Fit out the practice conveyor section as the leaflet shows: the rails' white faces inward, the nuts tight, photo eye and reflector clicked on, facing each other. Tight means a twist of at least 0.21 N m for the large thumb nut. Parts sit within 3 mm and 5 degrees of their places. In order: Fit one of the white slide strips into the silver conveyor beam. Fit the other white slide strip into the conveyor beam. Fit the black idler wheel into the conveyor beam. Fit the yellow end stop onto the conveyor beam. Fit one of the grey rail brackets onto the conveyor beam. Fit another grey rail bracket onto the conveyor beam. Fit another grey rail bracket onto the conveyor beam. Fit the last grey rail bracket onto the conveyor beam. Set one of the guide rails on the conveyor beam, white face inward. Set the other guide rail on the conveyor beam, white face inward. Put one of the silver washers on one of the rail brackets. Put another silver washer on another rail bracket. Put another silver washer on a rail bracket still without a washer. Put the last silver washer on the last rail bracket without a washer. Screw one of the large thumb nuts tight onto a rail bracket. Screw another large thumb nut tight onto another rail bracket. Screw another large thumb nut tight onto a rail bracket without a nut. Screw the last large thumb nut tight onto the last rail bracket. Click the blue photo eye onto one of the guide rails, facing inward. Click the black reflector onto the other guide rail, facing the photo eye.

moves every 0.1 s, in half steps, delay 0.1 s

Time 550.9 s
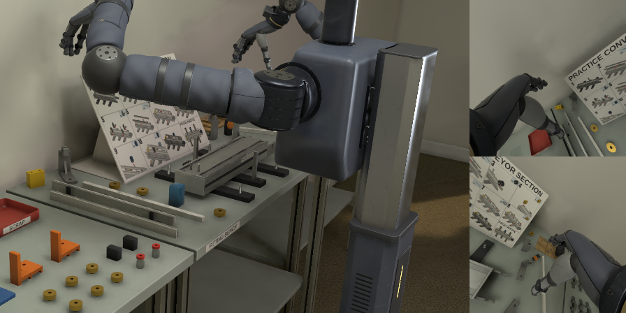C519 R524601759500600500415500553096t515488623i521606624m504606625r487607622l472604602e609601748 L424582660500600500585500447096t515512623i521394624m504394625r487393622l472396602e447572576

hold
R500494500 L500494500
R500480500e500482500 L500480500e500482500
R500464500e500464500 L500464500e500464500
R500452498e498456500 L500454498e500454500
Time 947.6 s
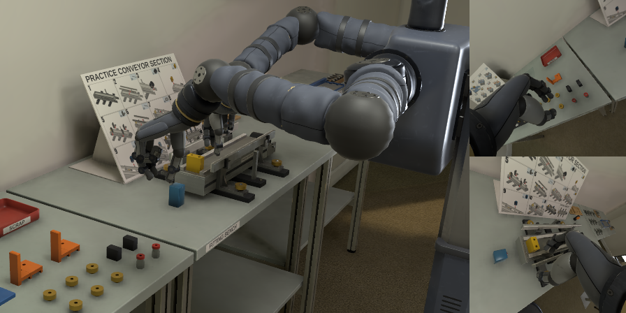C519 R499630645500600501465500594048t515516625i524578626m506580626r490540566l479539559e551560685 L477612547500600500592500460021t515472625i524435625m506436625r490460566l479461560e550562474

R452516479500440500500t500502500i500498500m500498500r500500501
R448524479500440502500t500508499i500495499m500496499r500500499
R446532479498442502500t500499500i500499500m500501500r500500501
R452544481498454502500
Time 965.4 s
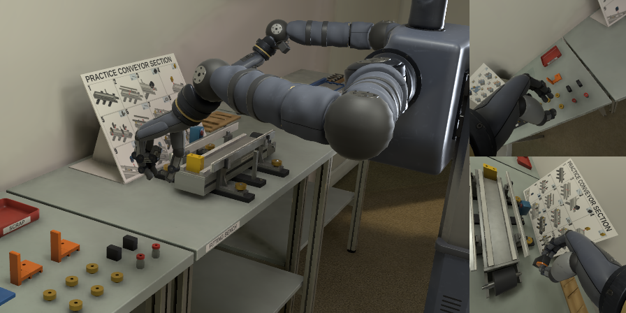C519 R518625743499600501407500463018t515529624i523563625m506563625r490543556l478542551e615571734 L477612547500600500592500460021t515472625i524435625m506436625r490460566l479461560e550561474

R509490446498434498500
R507488448498434500500
R507488446498434500500
R509490446500436498500
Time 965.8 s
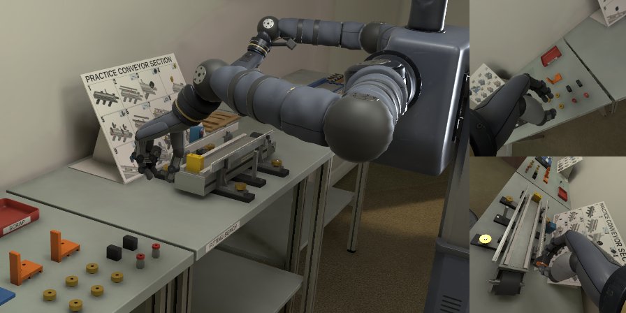C519 R520622732499600500437500423018t515529624i523563625m506563625r490543556l478542551e608572733 L477612547500600500592500460021t515472625i524435625m506436625r490460566l479461560e550562474

R509490446500436498500
R509490446500436500500e456492487
R509490444500434500500
R509488444500434498500
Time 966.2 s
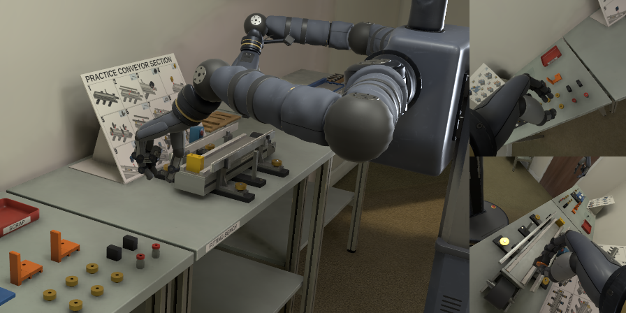C519 R522620720499600500480500402018t515529624i523563625m506563625r490543556l478542551e600572730 L477612547500600500592500460021t515472625i524435625m506436625r490460566l479461560e550562474

R509488442500436498500
R509488440500436500500
R509490438500436500500e460490481
R509490436500436498500e456490477
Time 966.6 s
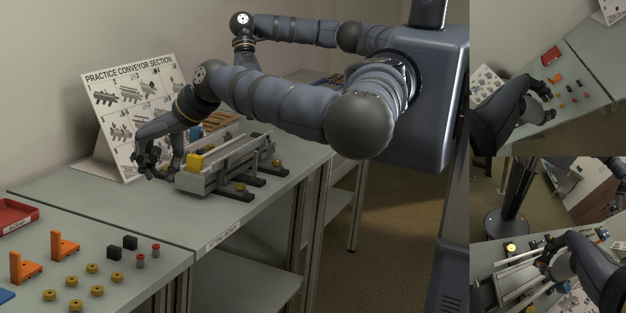C519 R523618709499600500523501403018t515529624i523563625m506563625r490543556l478542551e591572727 L477612547500600500592500460021t515472625i524435625m506436625r490460566l479461560e550561474

R511492432500436498500e458492477
R512500424500436498500e460476477
R514508420500438498500e461466473
R512524428500450500500e465478475
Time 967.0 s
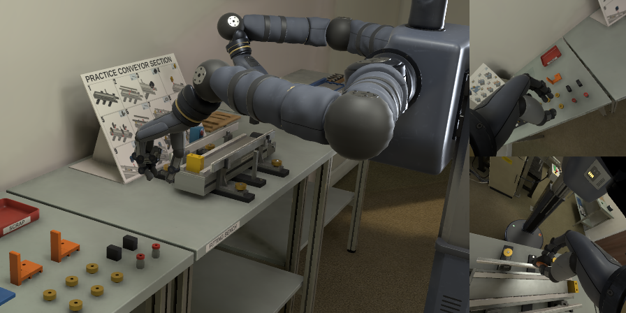C519 R526617692500600500571501429018t515529624i523563625m506563625r490543556l478542551e582568722 L477612547500600500592500460021t515472625i524435625m506436625r490460566l479461560e550562474

R511542442498464500500
R507546470498480500500
R502540492500492500500
R500524500
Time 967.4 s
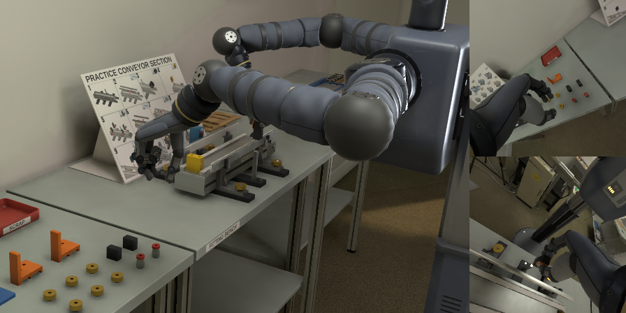C519 R528624680499600500588501453018t515529624i523563625m506563625r490543556l478542551e576568717 L477612547500600500592500460021t515472625i524435625m506436625r490460566l479461560e550562474

R500508500
hold
hold
R500500500 L502500498
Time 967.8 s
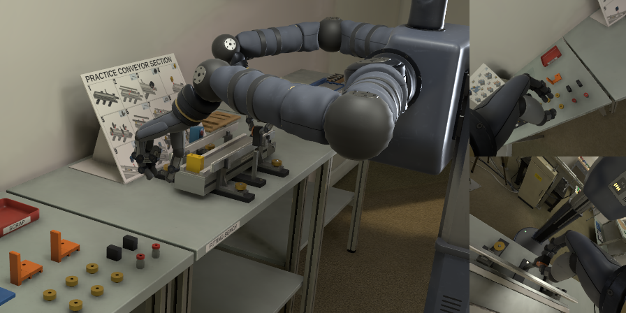C519 R528627680500600500589501454018t515529624i523563625m506563625r490543556l478542551e575569717 L477612547500600500592500460021t515472625i524435625m506436625r490460566l479461560e550562474

R500500500
R500502500
R500506500502498502500 L500500502
R500510500504496502500
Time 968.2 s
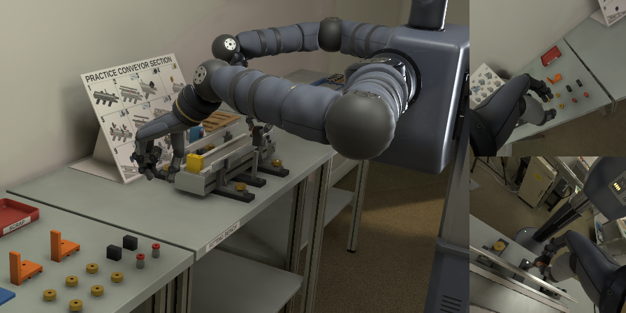C519 R528627680499600500588501453018t515529624i523563625m506563625r490543556l478542551e575569717 L477612547500600500592500460021t515472625i524435625m506436625r490460566l479461560e550561474

R502512500502496502500
R502510500502496502500
R500506502502498502500 L500498500
R500504500
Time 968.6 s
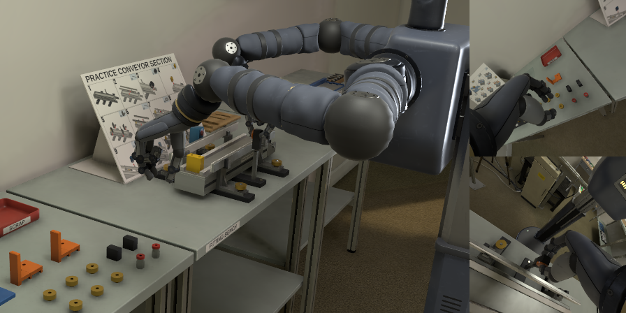C519 R528630680498600502590503456018t515529624i523563625m506563625r490543556l478542551e575570717 L477612547500600500592500460021t515472625i524435625m506436625r490460566l479461560e550562474

R500506500
R500510500
R500512500
R502512500
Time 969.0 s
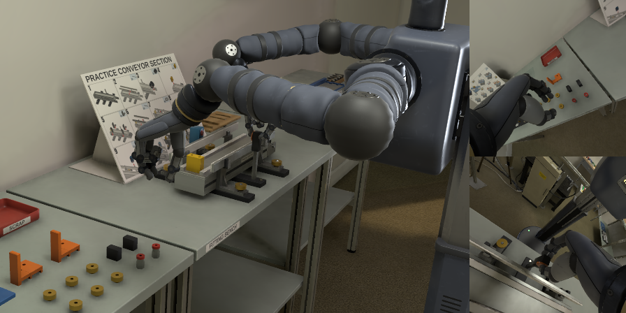C519 R528631680497600503590504456018t515529624i523563625m506563625r490543556l478542551e575571717 L477612547500600500592500460021t515472625i524435625m506436625r490460566l479461560e550562474

R500508500
R500504500
hold
hold
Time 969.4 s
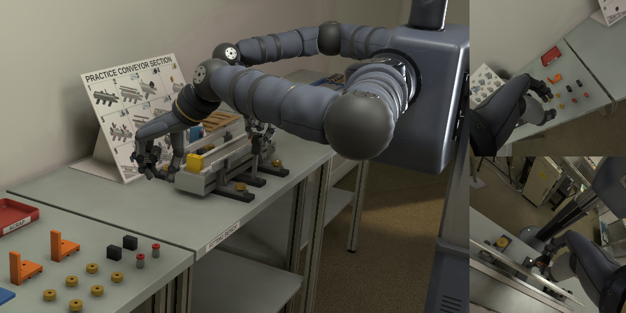C519 R528633680497600503590503456018t515529624i523563625m506563625r490543556l478542551e575572717 L477612547500600500592500460021t515472625i524435625m506436625r490460566l479461560e550562474

R500510502
R500518502t501521493i498488496m499489495
R500520500t502529489i498484494m499486493
R500516500t502529488m499486493e498504498
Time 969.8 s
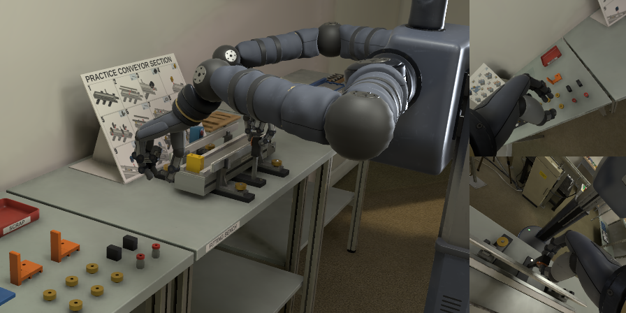C519 R528635680497600503590503456018t515529624i523562625m506562625r490543556l478542551e575573717 L477612547500600500592500460021t515472625i524435625m506436625r490460566l479461560e550562474

R500516500t503530488i498484494m500485494e498502498
R500514500e498504498
R500518502e502508500
R500522502e502506500
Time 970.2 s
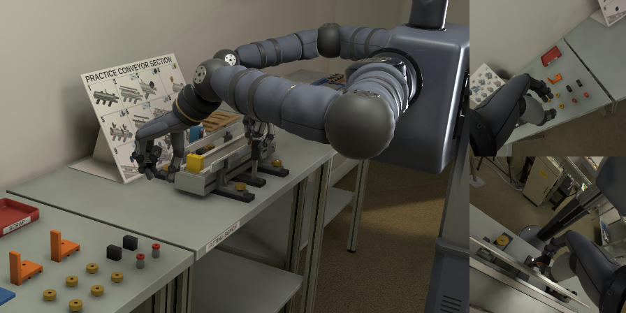C519 R528637680497600503590504456017t515530624i524562625m507562625r490543556l478542551e575574716 L477612546500600500592500460021t515472625i524435625m506436625r490460566l479461560e550561474

R500524502e498506498
R500524502e500514498
Re500516498
R500524502 L498502502
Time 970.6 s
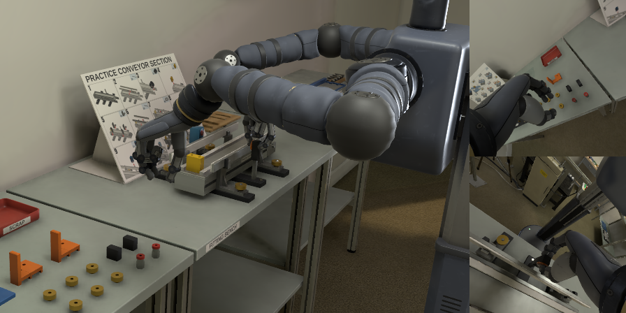C519 R528638680497600503590504456017t515529624i524561625m507561625r490543556l478542551e574574716 L477612546500600500592500460021t515472625i524435625m506436625r490460566l479461560e550561474

hold
hold
R500518502
R500510502
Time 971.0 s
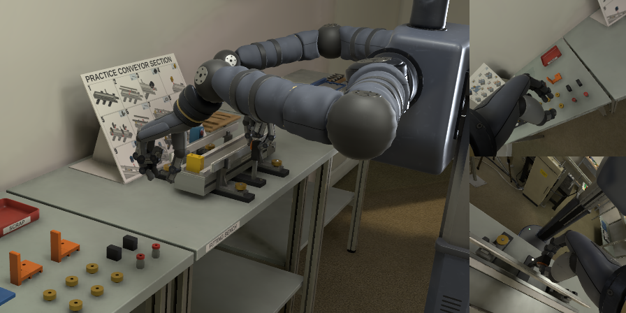C519 R528638680497600503590504456017t515529624i524561625m507561625r490543556l478542551e575574716 L477612546500600500592500460021t515472625i524435625m506436625r490460566l479461560e550561474

R500504502
R500500502
R500496502
R500494502
hold
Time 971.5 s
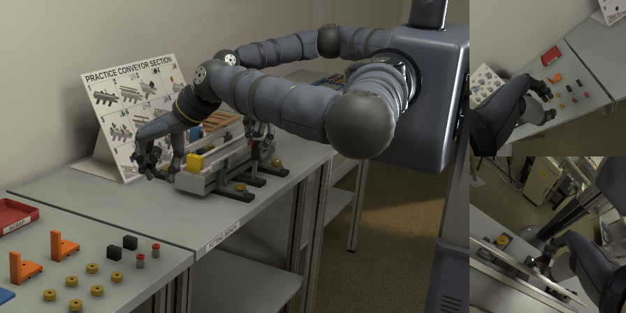C519 R528637680497600503590503456017t515530624i524562625m508562625r490543556l478542551e575574716 L477612547500600500592500460021t515472625i524435625m506436625r490460566l479461560e550561474

hold
hold
hold
L500500502
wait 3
R500500500m498485493
hold
hold
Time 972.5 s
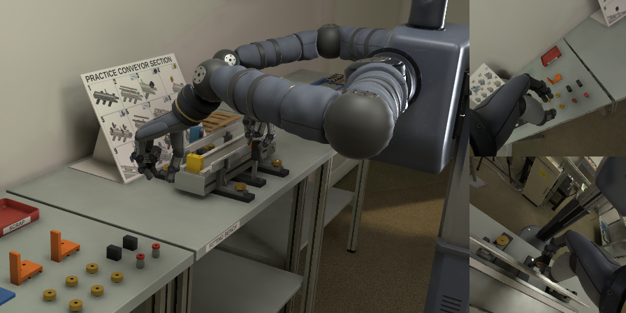C519 R528637680497600503590503456017t515530624i524562625m507562625r490543556l478542551e575574716 L477612547500600500592500460021t515472625i524435625m506436625r490460566l479461560e550561474

hold
R500498500t502519494i499491497m499490496
R500496502t500503499i500498499m500498499
R500494502t500499500i500501500m500501500
Rt500498500i500502500m500502500
Rt500497500i500503500m500503500
Rt500494500i500506500m500506500r500499501l500499501
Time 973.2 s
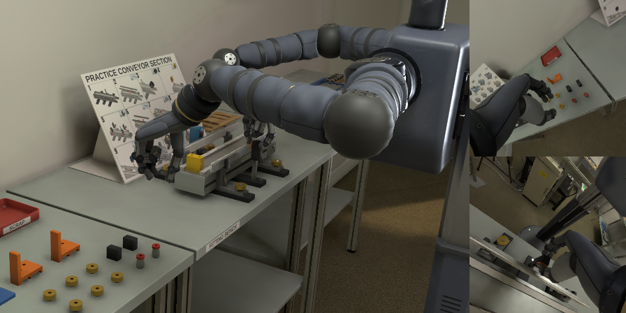C519 R528637680497600503590504456022t515527624i524564625m507565626r490543556l478542551e575574716 L477612547500600500592500460021t515472625i524435625m506436625r490460566l479461560e550561474

Rt500493500i500508500m500508499r500499504
Rt500495500i500506500l501498505
Rt500498500m500503500r500499507l501499503
Rl501499506
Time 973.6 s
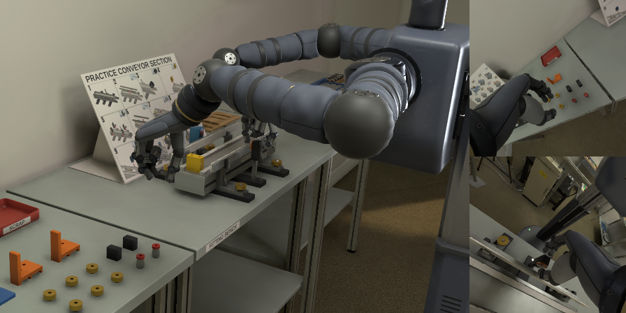C519 R528636680497600503590504456036t515521624i524572625m507572625r490541560l478540554e575574716 L477612547500600500592500460021t515472625i524435625m506436625r490460566l479461560e550561474

Rr500499505
Rr500500502l500499504
Rr500500501
Rr500500501
hold
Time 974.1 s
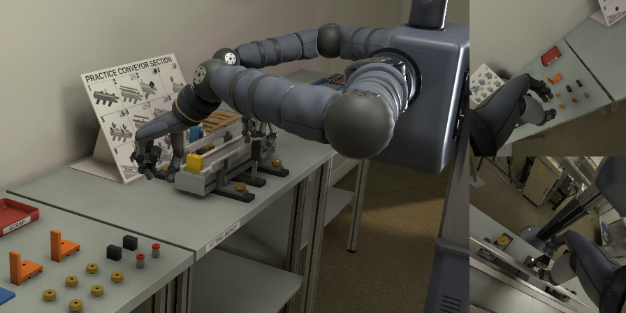C519 R528637680497600503590504456037t515521624i524572625m507573626r490540566l478539560e575574716 L477612547500600500592500460021t515472625i524435625m506436625r490460566l479461560e550561474

hold
R500490500
R502470500
R508448508500506500500
R527436529500520500500
R547438547498538500500e571468550
